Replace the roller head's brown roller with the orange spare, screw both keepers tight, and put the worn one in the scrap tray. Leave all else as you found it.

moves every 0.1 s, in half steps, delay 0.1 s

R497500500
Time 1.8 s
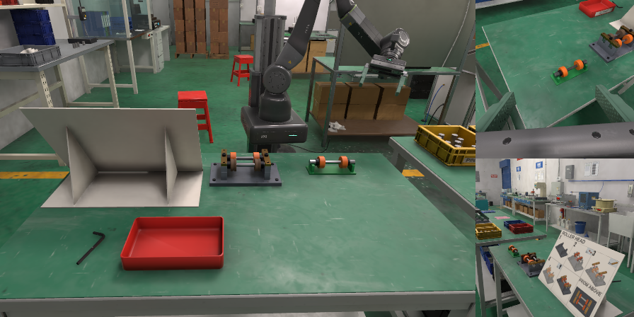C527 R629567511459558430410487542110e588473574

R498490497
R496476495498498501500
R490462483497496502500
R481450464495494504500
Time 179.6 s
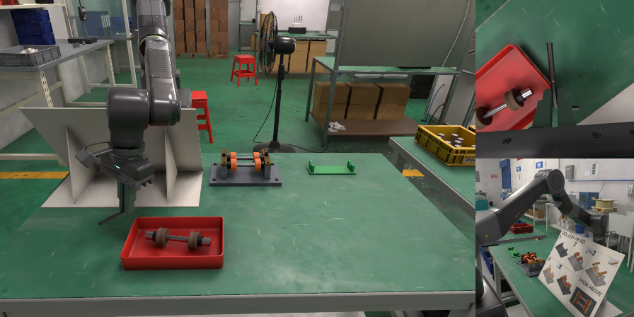C527 R452601388482598496420488558006e454495469

R573416535478552524500
R570418541472554523500
R568418545467556522500
R564422550460558520500
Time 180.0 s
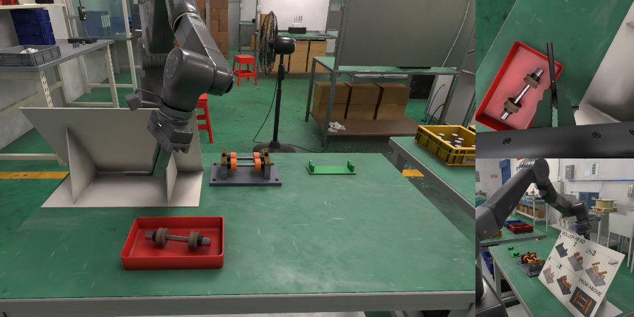C527 R467583396462591487452492587006e466485482

R562426554454556519500
R557432557447554516500
R554436560443550514500
R550444565439546512500
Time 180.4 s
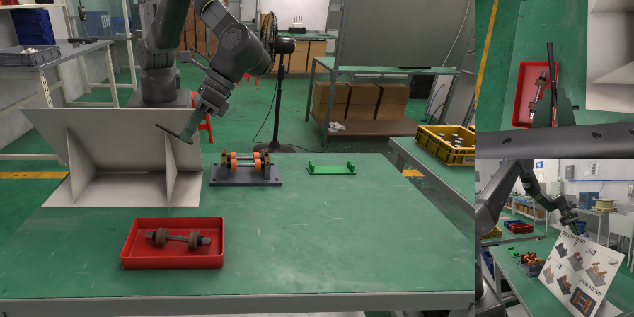C527 R481568409443578473489526596006e476477495

R547450567436540507500
R545460571434534504500
R541470576432528503500
R535486581430520502500
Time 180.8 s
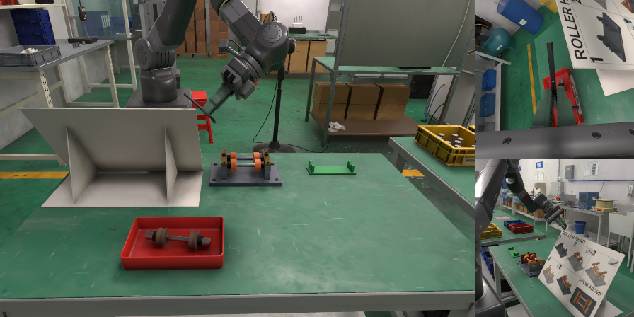C527 R491559424431557455510569572006e483473507

R528500586430514502500
R522522591434504501500
R515544591440494502500
R504564584450488502500
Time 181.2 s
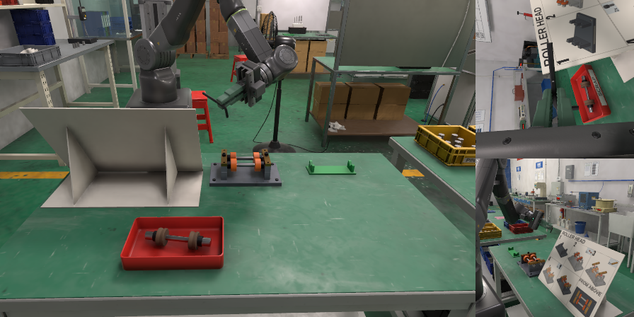C527 R497563444429527435510595529006e494476517

R497576574461484504500
R489586563470482507500
R486590555476482508500
R485582543485484506500
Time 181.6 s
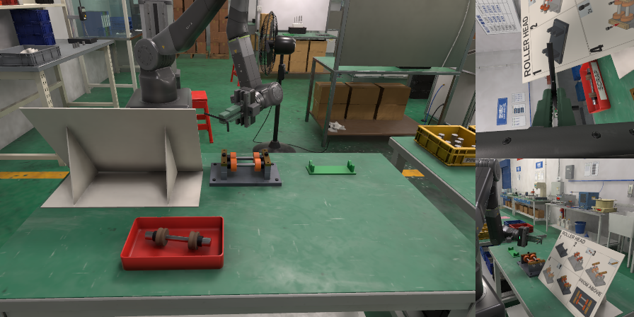C527 R496582458439506421503600505006e509492519

R487570532491486504500
R488554521495490504500
R492540513497494502500
R495528506
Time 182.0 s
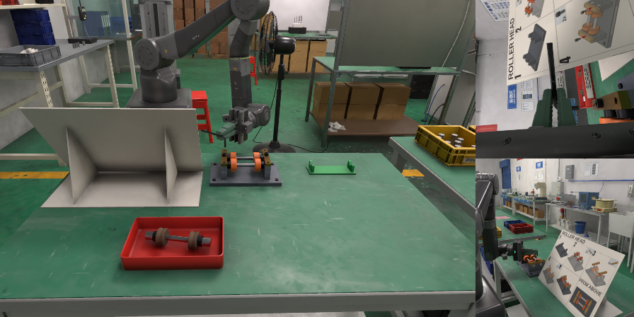C527 R494594463445500416500600500006e517505519

R497520502
R498512501
hold
hold
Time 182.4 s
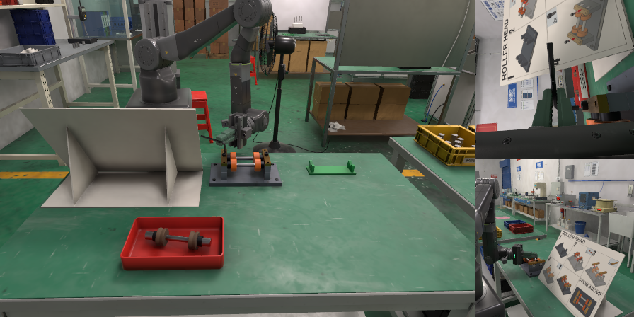C527 R494598463445500416500600500006e518508519

hold
hold
hold
R496498501
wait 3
R497502500
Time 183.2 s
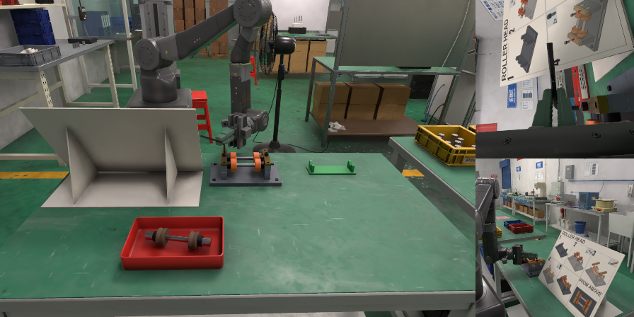C527 R493598463445500416500600500006e518507519

R497506500
R496510501
R497508502
R497506502
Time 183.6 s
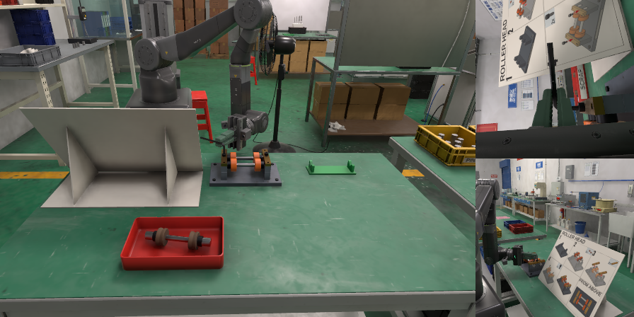C527 R493599463446499416500600499006e518509518

hold
R497506500
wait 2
R498504497503496500500
R498502497503494500500
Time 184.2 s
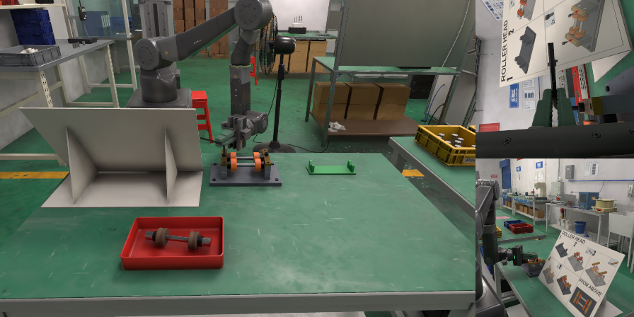C527 R493599463446499416500600498006e518510518

R498502497504502499500
R499502498503512500500
R498502501503506500500
R497502502503496500500
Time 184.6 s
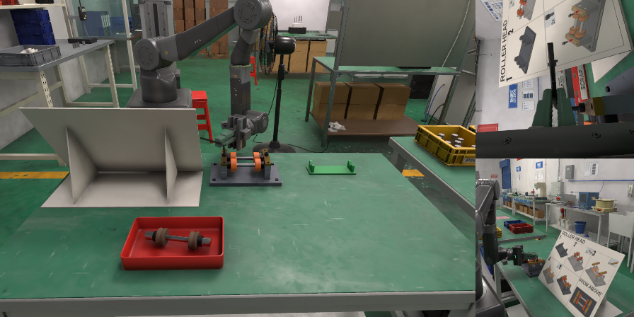C527 R493599463443499418500600499006e518509518

R497502502503492500500
R497502502502494499500
R498502504502502499500
R499502506503510500500
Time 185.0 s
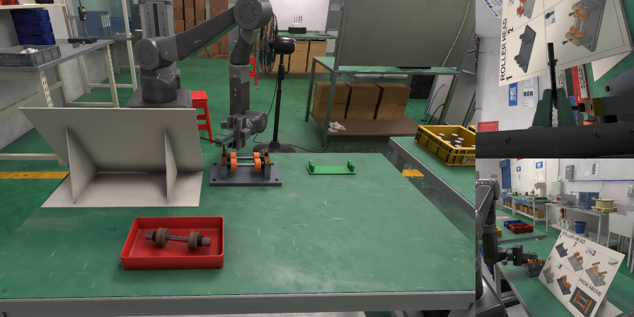C527 R493599463447499415500600499006e518509518

R500502503503506500500
R499502498503498500500
R498504497502496499500
R498506497
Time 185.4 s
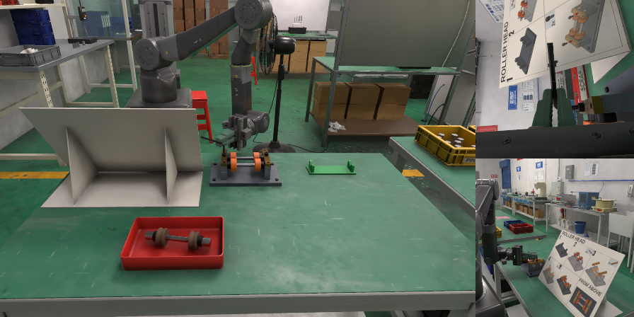C527 R493599464445500417500600499006e518509519

hold
R498506497503498500500
hold
hold
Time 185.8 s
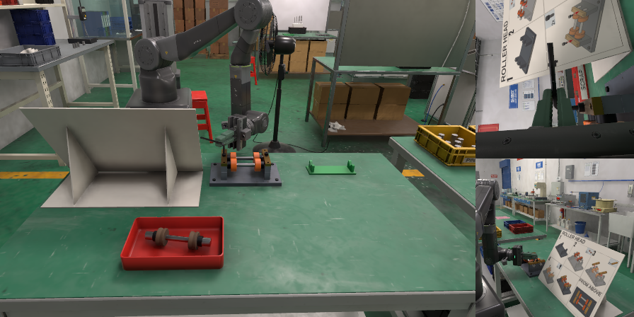C527 R493599464446499416500600499006e518509518

R499504496503490500500
R501502494503484500500
R500502497504494499500
R501502502502508499500
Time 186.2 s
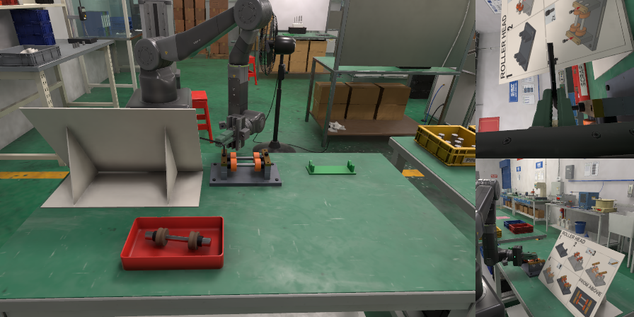C527 R493599463451499413500600499006e518509518

R501502504502518499500
R500502507502522499500
R498502504
R496502501502500499500
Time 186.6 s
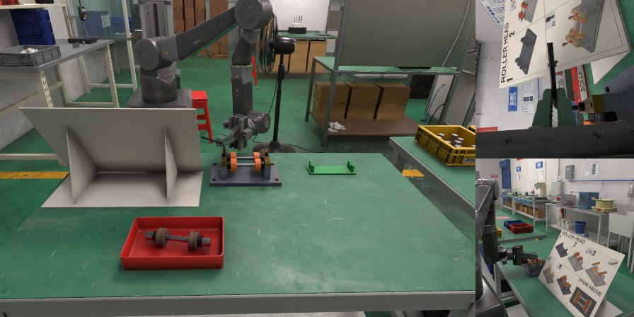C527 R493599464440499420500600499006e519509519

R493502498503486500500
R492502496501476502500
R492502496501482502500
R495502496
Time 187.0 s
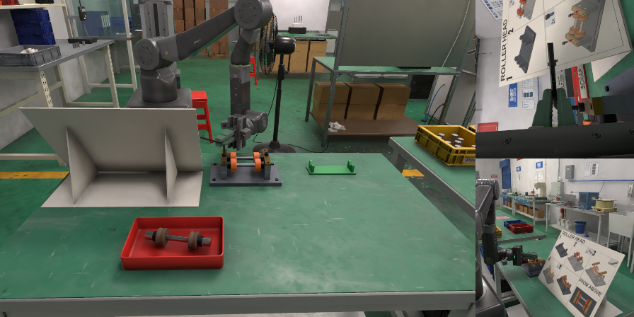C527 R493599463450499413500600499006e518509518

R496500498502508499500
R498498501500520500500
R502498503500522500500
R502500503500514500500
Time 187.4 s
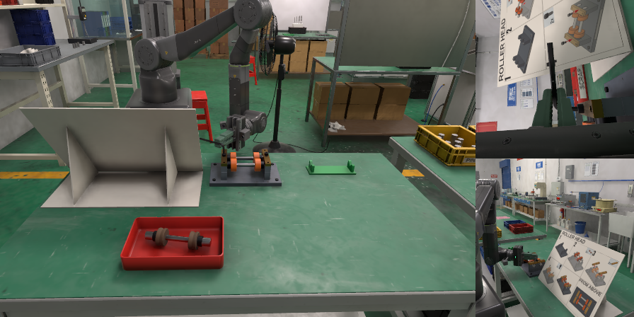C527 R493599463443500418500600500006e518509518

R501502502500498500500
R500504500499486498500
R498502501499486498500
R500500503502494499500
